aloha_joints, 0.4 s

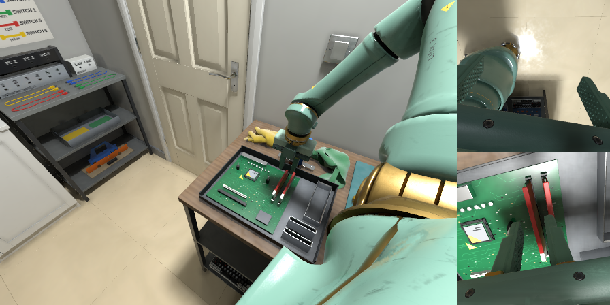R joints -16 125 -28 117 -82 37 82, 307 -491 100, 0 0 -100, -97 -24 0, 26. L joints 53 127 -63 127 127 -80 -64, 221 519 218, 1 0 -100, 100 0 1, 110. Torso joints 345. Base. Head -43 43. Camera 124 -57 566, 53 -50 -68, -68 -73 0
[0.924, 2.215, -1.099, 2.217, 2.218, -1.391, -1.110, 1.00, -0.271, 2.179, -0.482, 2.045, -1.429, 0.645, 1.433, 0.23, 0.345, 0.000, 0.000, 0.000, -0.752, 0.749]

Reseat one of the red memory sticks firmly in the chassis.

[0.924, 2.215, -1.099, 2.217, 2.218, -1.391, -1.111, 1.00, -0.312, 2.182, -0.464, 2.069, -1.475, 0.606, 1.514, 0.23, 0.345, 0.000, 0.000, 0.000, -0.751, 0.749]
